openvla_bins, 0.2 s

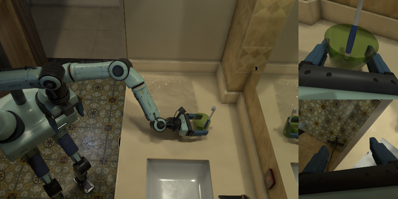R -288 74 1013, -1 64 77, 73 -52 45, 94. L 254 121 1362, 96 3 29, 17 76 -63, 83. Camera 1961, 1 -64 -77

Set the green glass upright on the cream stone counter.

128 128 128 128 128 128 255 128 128 128 128 128 128 198
